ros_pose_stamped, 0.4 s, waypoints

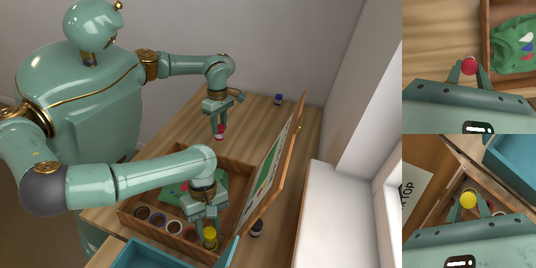R 623 -116 72, 26 -17 -95, -54 -84 0, 33. L 471 211 138, 14 -4 -99, -23 -97 0, 33. Base. Camera 778 -419 672, -40 67 -63, 85 53 1
right_pose: {position: {x: 0.6226, y: -0.1165, z: 0.0723}, orientation: {x: 0.947, y: -0.279, z: 0.151, w: 0.046}}
right_gripper: {position: 0.0334}
left_pose: {position: {x: 0.4707, y: 0.2113, z: 0.1380}, orientation: {x: 0.991, y: -0.114, z: 0.072, w: 0.011}}
left_gripper: {position: 0.0335}
base: {forward: 0.0000, left: 0.0000, turn_left: 0.000}

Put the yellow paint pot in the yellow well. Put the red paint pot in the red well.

right_pose: {position: {x: 0.6226, y: -0.1159, z: 0.0607}, orientation: {x: 0.947, y: -0.279, z: 0.151, w: 0.046}}
right_gripper: {position: 0.0236}
left_pose: {position: {x: 0.4706, y: 0.2114, z: 0.1383}, orientation: {x: 0.991, y: -0.114, z: 0.072, w: 0.010}}
left_gripper: {position: 0.0237}
base: {forward: 0.0000, left: -0.0001, turn_left: -0.001}
